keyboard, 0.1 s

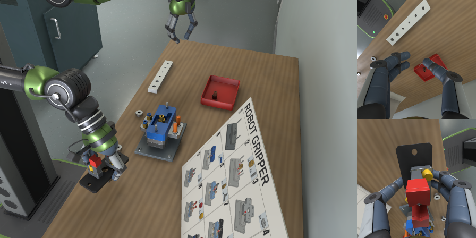R -168 614 494, -2 100 1, -85 -2 53, 50, tips 0 -32 144, 12 35 146, -12 34 146. L 25 497 1003, 0 100 0, 87 0 49, 26, tips 0 22 145, 12 -21 147, -12 -21 146. Base. Camera 692, 2 66 75, 100 -3 0

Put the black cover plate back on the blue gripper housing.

R> d6 r15 w9 q1 x15 index 0 1 0
